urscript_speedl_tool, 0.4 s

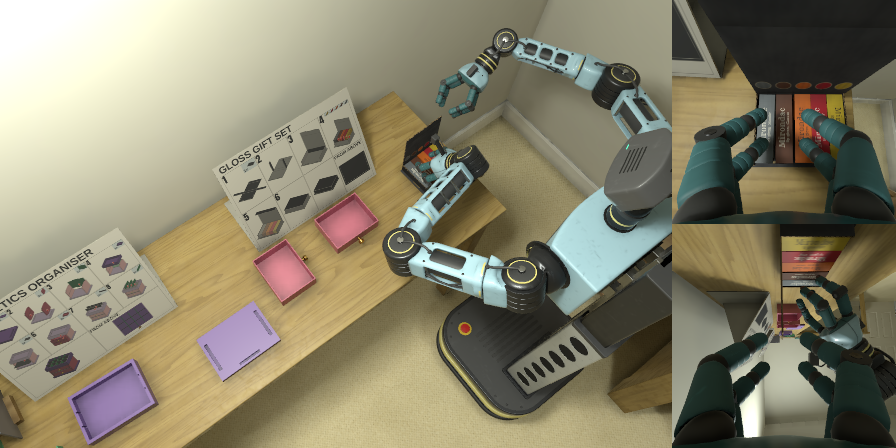R 290 1326 949, -66 49 -58, 65 -2 -76, 32, tips 19 -24 131, 19 24 131, -19 24 131, -19 -24 131. L 245 1448 833, -36 82 45, 78 0 63, 35, tips 18 26 131, 19 -25 131, -19 -25 131, -19 26 131. Base. Camera 1515, -1 91 41, 100 2 0

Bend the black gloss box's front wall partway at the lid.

speedl(in_tool([0.000, -0.001, 0.000, 0.00, 0.00, 0.00]), a=5) # right
rq_move(181) # right
set_thumb([0.000, 0.000, 0.000]) # right
set_index([0.000, 0.000, 0.000]) # right
set_middle([0.000, 0.000, 0.000]) # right
set_ring([0.000, 0.000, 0.000]) # right
speedl(in_tool([0.000, 0.003, -0.001, 0.00, 0.00, 0.00]), a=5) # left
rq_move(176) # left
set_thumb([0.000, 0.000, 0.000]) # left
set_index([0.000, 0.000, 0.000]) # left
set_middle([0.000, 0.000, 0.000]) # left
set_ring([0.000, 0.000, 0.000]) # left
set_base([0.000, 0.000, 0.000])
